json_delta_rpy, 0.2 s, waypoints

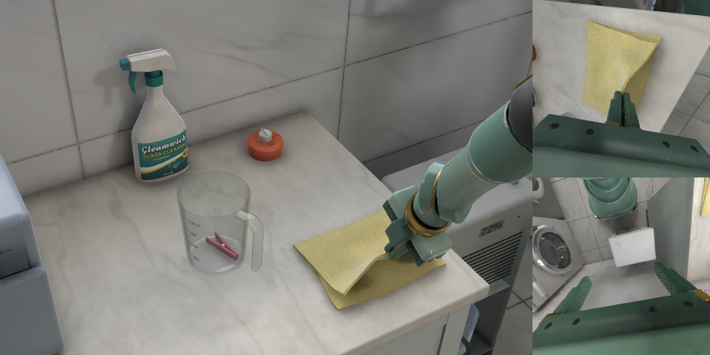R 377 6 1135, 0 0 -100, 0 100 0, 110. L 196 486 871, 42 0 -91, -91 0 -42, 3. Camera -478 1116 1750, 67 -39 -63, -49 -87 1

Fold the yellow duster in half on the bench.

{"right": {"position": {"x": 0.1, "y": 0.0, "z": 0.0}}, "left": {"position": {"x": -3.0, "y": 0.0, "z": -2.6}, "rotation": {"roll": 0.1, "pitch": -1.5, "yaw": 0.0}, "grip": 0.00}}
